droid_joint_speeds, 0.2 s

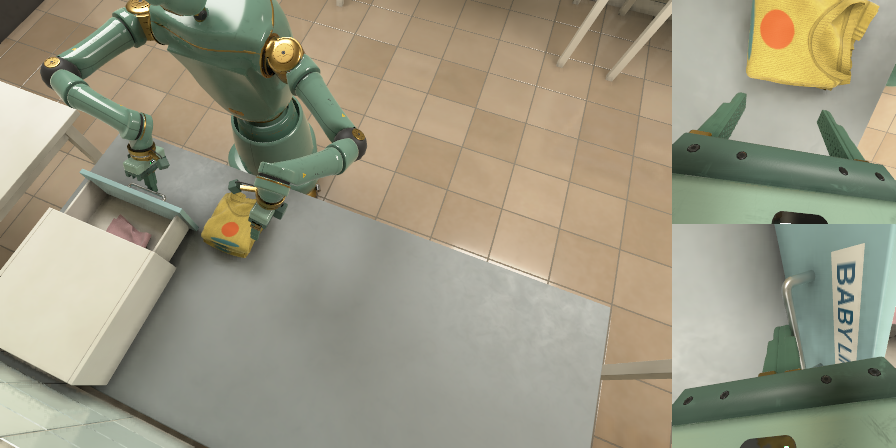R joints 115 17 -94 100 -139 101 144, 585 -18 63, 41 1 -91, 91 0 41, 0. L joints 86 59 -40 94 137 -133 -11, 575 363 130, 17 -25 -95, -98 -1 -17, 90. Torso joints 156. Base. Camera 867 712 1060, -35 -17 -92, -38 92 -2

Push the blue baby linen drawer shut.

[-0.06, -0.05, 0.04, -0.40, 0.06, -0.17, -0.25, 1.00, 0.00, 0.00, 0.00, 0.00, 0.00, 0.00, 0.00, 0.18, 0.000, 0.000, 0.000, 0.00]
